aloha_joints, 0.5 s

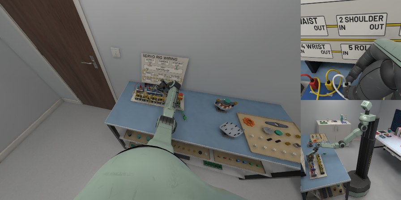R joints 26 43 55 34 -61 10, 836 -186 82, 25 59 -76, 89 -46 -6, 0, tips 17 42 149, 22 67 150, 8 54 76, -13 52 68. Torso joints 621. Base. Head -8 50. Camera 105 -9 778, 64 -9 -76, -13 -99 0
[0.446, 0.742, 0.968, 0.599, -1.066, 0.178, 0.00, 0.017, 0.042, 0.149, 0.022, 0.067, 0.150, 0.008, 0.054, 0.076, -0.013, 0.052, 0.068, 0.621, 0.000, 0.000, 0.000, -0.133, 0.869]

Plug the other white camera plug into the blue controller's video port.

[0.435, 0.758, 0.909, 0.577, -1.043, 0.171, 0.00, 0.024, 0.076, 0.134, 0.028, 0.036, 0.135, 0.008, 0.054, 0.076, -0.013, 0.052, 0.068, 0.621, 0.000, 0.000, 0.000, -0.131, 0.869]
